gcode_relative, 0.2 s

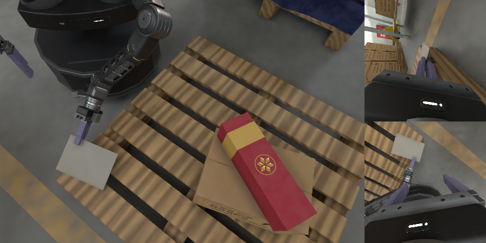R 489 -162 523, 0 0 -100, 0 -100 0, 110. L 564 -92 171, 74 -48 -46, -39 25 -89, 6. Camera 962 255 1050, -44 8 -90, 15 99 2

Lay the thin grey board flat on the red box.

T2 G91 G1 X4.0 Y-3.0 Z13.7 A-0.2 B-0.2 C0.1 S0.2
